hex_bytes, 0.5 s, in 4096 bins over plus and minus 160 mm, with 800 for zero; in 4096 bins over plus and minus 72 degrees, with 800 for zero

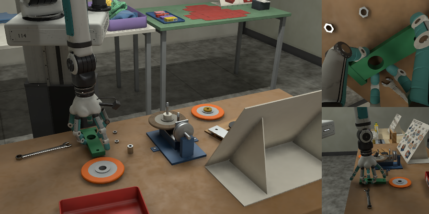R -228 640 1064, 2 100 -4, -90 0 -44, 42, tips 0 -30 146, 89 -29 145, 18 23 146, -16 21 145, -99 -32 141. Camera 664, 0 45 89, 100 -1 0

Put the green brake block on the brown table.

7F0801859800800800D4A80D8107F68008008007FE80D80C800800800800800800
